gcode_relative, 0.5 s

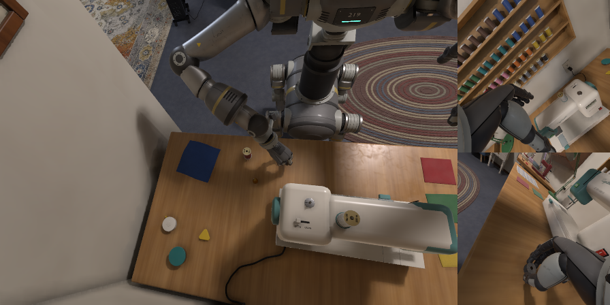R 508 -147 25, 0 0 -100, 50 86 0, 14, tips 13 27 104, 20 53 105, 5 54 105, -8 35 49, -18 34 44. L 586 48 547, 0 0 -100, -100 0 0, 81, tips 13 10 103, 18 -89 104, 3 -89 105, -11 -90 102, -24 -88 86. Camera 812 -173 828, -35 -21 -91, -15 98 -16

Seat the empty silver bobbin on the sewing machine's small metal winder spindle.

T1 G91 G1 X20.7 Y14.2 Z110.4 A0.1 B-0.2 C-5.9 S0.3
